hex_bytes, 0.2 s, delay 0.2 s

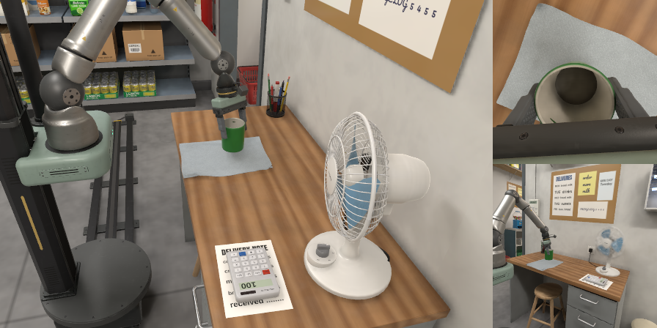R -18 602 1107, 18 97 -18, -73 1 -69, 79. Base. Camera 709, 2 55 83, 100 -4 0

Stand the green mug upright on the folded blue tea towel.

7D28307EF7E87FB840604800800800
